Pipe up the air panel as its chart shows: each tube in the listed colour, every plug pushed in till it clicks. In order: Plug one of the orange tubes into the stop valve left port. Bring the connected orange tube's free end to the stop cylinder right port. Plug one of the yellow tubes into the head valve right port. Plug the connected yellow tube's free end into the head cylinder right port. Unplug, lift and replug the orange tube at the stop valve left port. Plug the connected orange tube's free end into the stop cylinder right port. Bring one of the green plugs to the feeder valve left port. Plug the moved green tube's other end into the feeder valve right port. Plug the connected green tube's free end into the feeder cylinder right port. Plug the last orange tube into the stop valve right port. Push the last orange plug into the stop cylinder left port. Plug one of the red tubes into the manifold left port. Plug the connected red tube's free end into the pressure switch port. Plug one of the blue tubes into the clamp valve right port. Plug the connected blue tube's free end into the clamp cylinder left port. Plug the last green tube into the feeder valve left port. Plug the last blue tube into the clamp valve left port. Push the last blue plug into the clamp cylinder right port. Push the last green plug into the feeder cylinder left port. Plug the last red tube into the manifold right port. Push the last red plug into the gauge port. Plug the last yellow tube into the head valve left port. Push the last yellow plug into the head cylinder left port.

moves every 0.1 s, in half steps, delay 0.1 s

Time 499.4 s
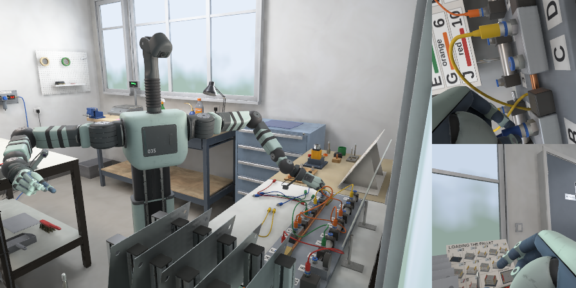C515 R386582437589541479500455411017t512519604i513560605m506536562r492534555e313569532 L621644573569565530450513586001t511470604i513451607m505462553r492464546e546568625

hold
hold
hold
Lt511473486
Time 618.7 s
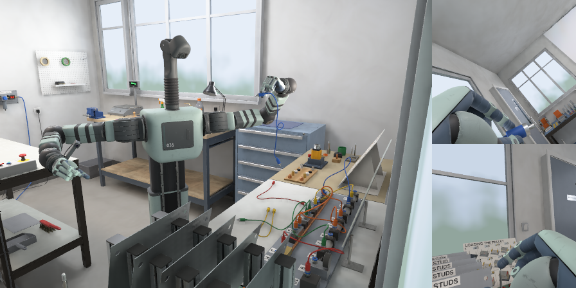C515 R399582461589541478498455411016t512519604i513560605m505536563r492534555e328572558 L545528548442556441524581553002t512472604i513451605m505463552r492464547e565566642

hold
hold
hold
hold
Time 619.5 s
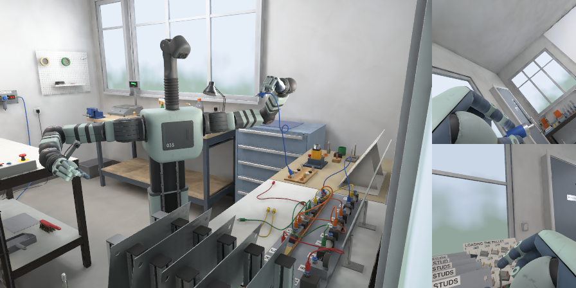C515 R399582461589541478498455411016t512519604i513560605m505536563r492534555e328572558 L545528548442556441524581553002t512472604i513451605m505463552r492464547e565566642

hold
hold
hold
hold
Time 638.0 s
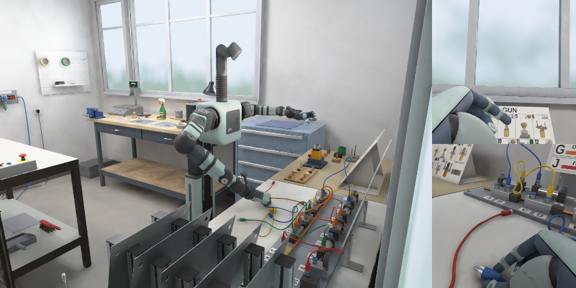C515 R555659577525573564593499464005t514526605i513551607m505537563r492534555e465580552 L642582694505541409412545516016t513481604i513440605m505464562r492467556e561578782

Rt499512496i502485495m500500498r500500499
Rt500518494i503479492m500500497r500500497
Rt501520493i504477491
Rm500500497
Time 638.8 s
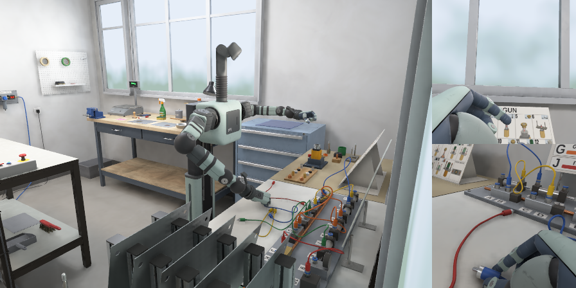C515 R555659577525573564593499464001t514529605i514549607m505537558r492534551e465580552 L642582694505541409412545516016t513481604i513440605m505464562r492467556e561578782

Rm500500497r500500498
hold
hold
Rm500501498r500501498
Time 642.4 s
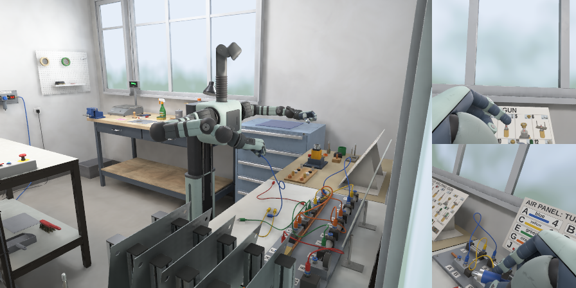C515 R546588555544578545589466471003t511527605i513548607m505538553r492536547e438569563 L642582694505541409412545516016t513481604i513440605m505464562r492467556e561578782

R490390490487498485500
R492388494488498483500t500512496
R494388495488498483500
R496390499487498485500
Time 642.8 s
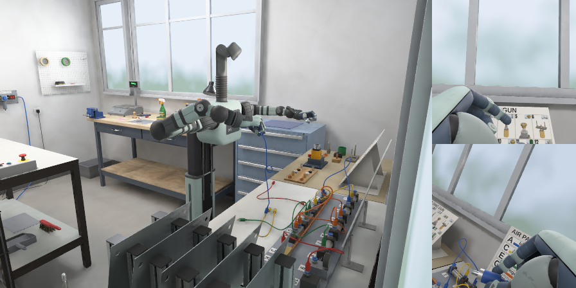C515 R545566552552576538585454475003t510527605i513548607m505538553r492536547e439567562 L642582694505541409412545516016t513481604i513440605m505464562r492467556e561578782

R496390502487498485500
R496390505487498485500
R497398508488500486500
R499412512488500489500e530472487
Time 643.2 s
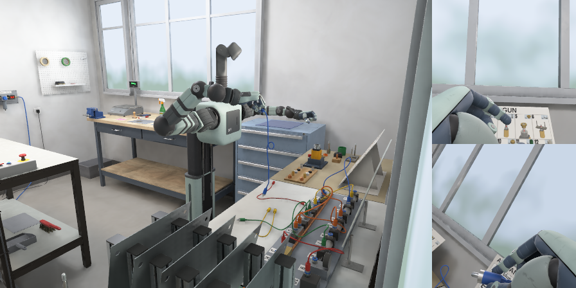C515 R545542552560573532580442481003t509527605i513548607m505538553r492536547e444561559 L642582694505541409412545516016t513481604i513440605m505464562r492467556e561578782

R503442522488500493500
R507474530490500497500
R505488524
Rt502513496i502487495
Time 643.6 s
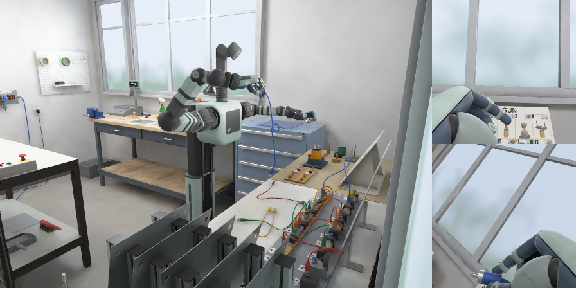C515 R546529556564572525576437486003t509527605i513548607m505538553r492536547e449557558 L642582694505541409412545516016t513481604i513440605m505464562r492467556e561578782

R496500502t502512497i502488496
hold
hold
hold
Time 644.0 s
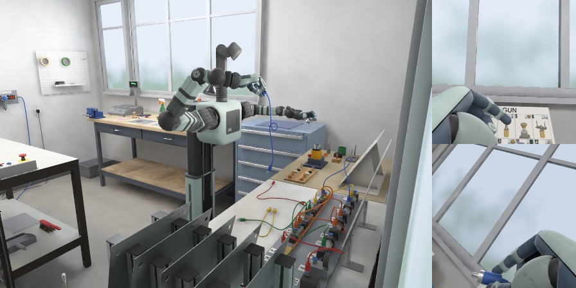C515 R546529557565572525576436487003t509527605i513548606m505538553r492536547e449556558 L642582694505541409412545516016t513481604i513440605m505464562r492467556e561578782

hold
hold
hold
hold
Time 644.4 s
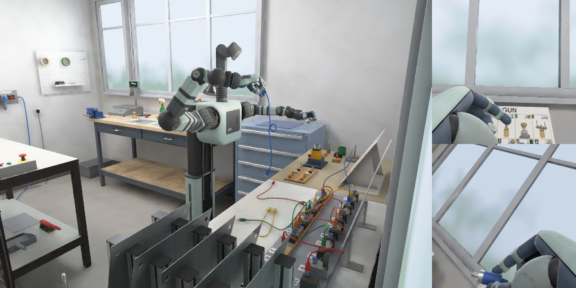C515 R546529557565572525576436487003t509527605i513548606m505538553r492536547e449557558 L642582694505541409412545516016t513481604i513440605m505464562r492467556e561578782

hold
hold
hold
hold
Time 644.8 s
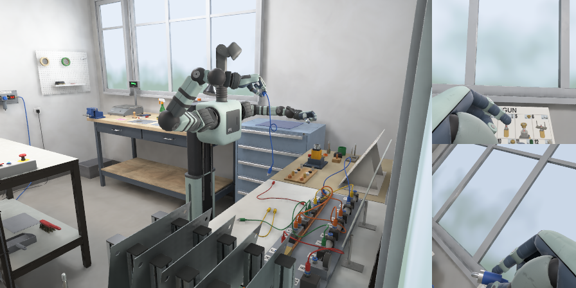C515 R546529557565572525576436487003t509527605i513548606m505538553r492536547e449557558 L642582694505541409412545516016t513481604i513440605m505464562r492467556e561578782

hold
hold
hold
hold
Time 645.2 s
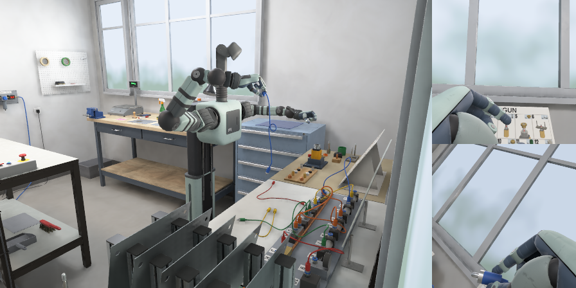C515 R546529557565572525576436487003t509527605i513548606m505538553r492536547e449557558 L642582694505541409412545516016t513481604i513440605m505464562r492467556e561578782

hold
hold
hold
hold
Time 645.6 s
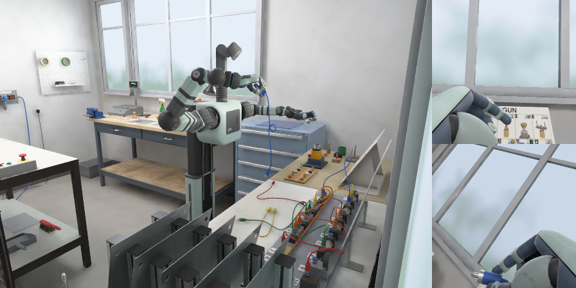C515 R546529557565572525576436487003t509527605i513548606m505538553r492536547e449557558 L642582694505541409412545516016t513481604i513440605m505464562r492467556e561578782

hold
hold
R507524528490502507500
R516552555477504513500
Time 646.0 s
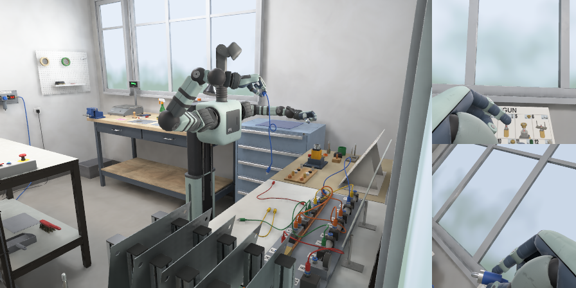C515 R546529557565572525576436487003t509527605i513548606m505538553r492536547e449557558 L642582694505541409412545516016t513481604i513440605m505464562r492467556e561578782

R526568565473504515500t502513496i502487496
R534576564471504515500t502515496i502486495
R549580555469504517500t503517495i503484494
R562580540468504519500t503518494i503482493m500500499
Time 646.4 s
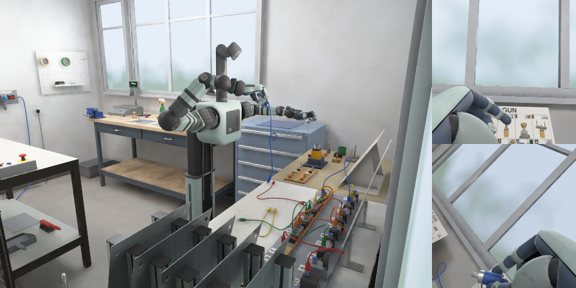C515 R552543569557582508582443496003t508527605i513548607m505538553r492536547e450556557 L642582694505541409412545516016t513481604i513440605m505464562r492467556e561578782

R572578527468504519500t503517495i503484494r500500499
R578576519469506517500t504512497i499490497
R581574516469506517500e603472488
R580572514469504517500t509512497i498488495
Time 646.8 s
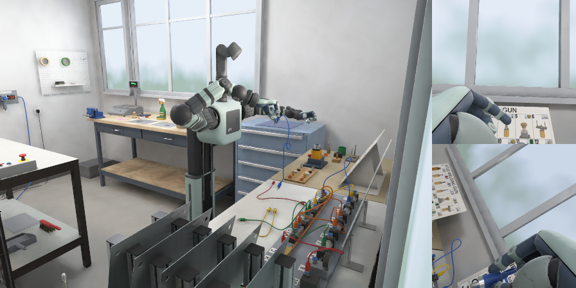C515 R567561574545588487589456505000t505530604i518546607m505538553r492536547e465549554 L642582694505541409412545516016t513481604i513440605m505464562r492467556e561578782

R580572514469504517500t509514496i501484494
R580574514469504517500t509517495i502483493
R580574514469504517500t507519493i501481492
R580576514468506516500t507520492i498481491
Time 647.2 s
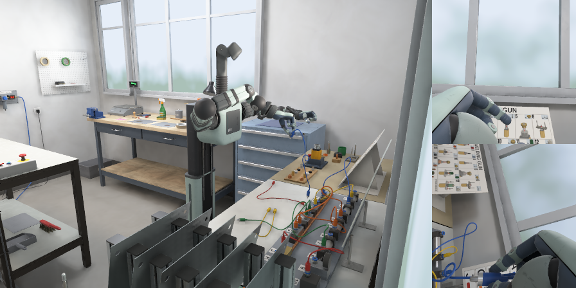C515 R585578576532588465595470511001t508529605i519547607m505538553r492536547e490544555 L642582694505541409412545516016t513481604i513440605m505464562r492467556e561578782

R580576514468506516500t508519493e626508546
R579576512469504517500t511518494
R577580511469504517500t513518494
R573582510471504515500
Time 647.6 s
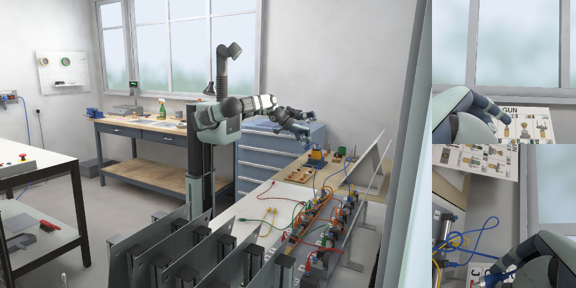C515 R605596579517579441598488513000t504530604i517546606m505538553r492536547e522546568 L642582694505541409412545516016t513481604i513440605m505464562r492467556e560578782

R566588510475504513500
R560592508479504511500t514519493e577558564
R551596506488502506500
R542598504
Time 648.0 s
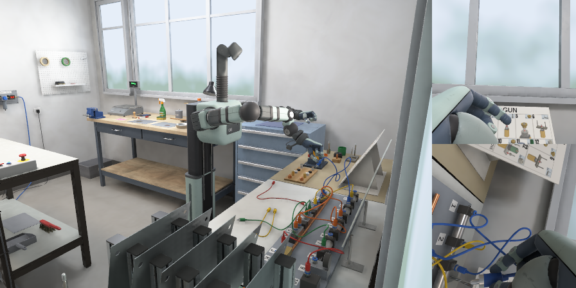C515 R618613580509569428599500512000t507530604i516547606m505538553r492536547e536553579 L642582694505541409412545516016t513481604i513440605m505464562r492467556e560578782

R530588500
R520574500
R512554501t506521492
R506534502t504518493i501482493
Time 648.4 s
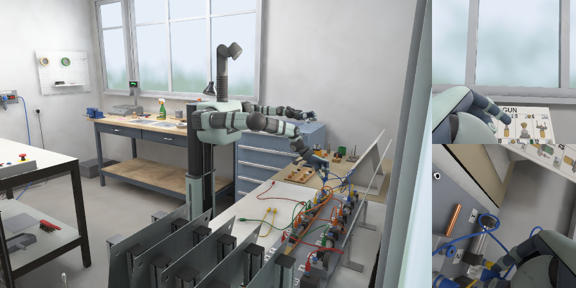C515 R626632581508568427599501511002t513528605i516548607m505538553r492536547e543565586 L642582694505541409412545516016t513481604i513440605m505464562r492467556e560578782

R503516500t502513496i499487496
Rt502511497i501489497
Rt500511497i502488496r500500501
Rt499511497m500500501
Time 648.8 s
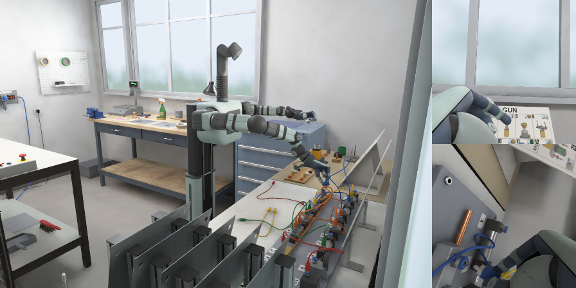C515 R627638582508568427599500511003t515528605i513549607m505538553r492536547e544568588 L642582694505541409412545516016t513481604i513440605m505464562r492467556e560578782

Rt498512496
hold
hold
R496496499
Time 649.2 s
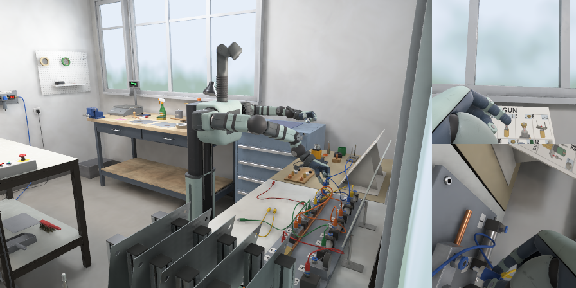C515 R627637582508568427599500511003t513528605i513549607m505538553r492536547e544568588 L642582694505541409412545516016t513481604i513440605m505464562r492467556e560578782

hold
R497498498t499511497i502487496
hold
hold
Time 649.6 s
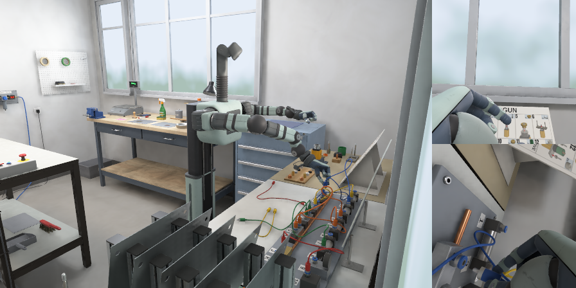C515 R627637581508568427599500511003t512528605i513549607m505538553r492536547e544567587 L642582694505541409412545516016t513481604i513440605m505464562r492467556e560578782

hold
hold
hold
hold
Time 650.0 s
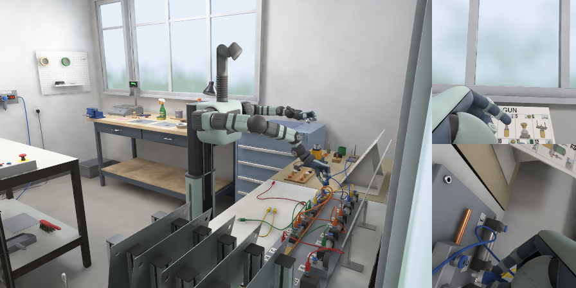C515 R627637581508568427599500511003t509527605i513548607m505538553r492536547e544567587 L642582694505541409412545516016t513481604i513440605m505464562r492467556e560578782

hold
R496502502499500494500
R496506505501500488500
R496508505503500487500
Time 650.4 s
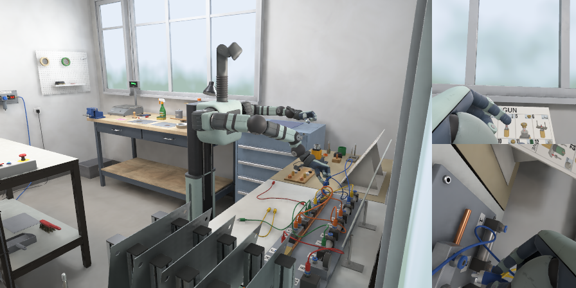C515 R627638582510568427599498512003t509527605i513548607m505538553r492536547e544568587 L642582694505541409412545516016t513481604i513440605m505464562r492467556e560578782

R496508502501500486500
R496508502501500486500
R498508503503500487500e497514490
R498508503
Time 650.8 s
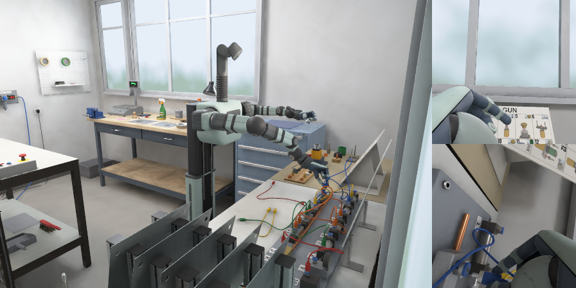C515 R627640582516568428599488511003t509527605i513548607m505538553r492536547e543569585 L642582694505541409412545516016t513481604i513440605m505464562r492467556e560578782

R497508500
R496506499500500497500
R496508499501500496500
R496508499501500496500t502513496i502487496
